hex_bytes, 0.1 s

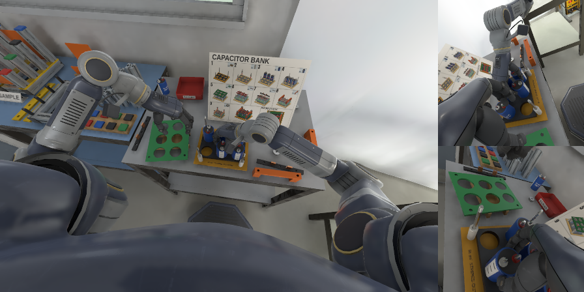R 15 538 287, -11 99 -10, -67 0 74, 44, tips 15 16 124, 24 75 125, 6 74 125, -10 43 56, -22 42 51. L -142 405 276, 1 99 -12, -99 0 -13, 57, tips 15 -10 124, 24 -83 125, 6 -83 125, -10 -40 66, -21 -39 60. Base. Head 8 62. Camera 622, 0 88 47, 100 0 0

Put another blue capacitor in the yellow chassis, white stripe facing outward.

8008008008008008008157FF7E080080081E80080081F8028008008008008008007FE804800800800800664800800800800800800800800800800800800800800800800800800800800
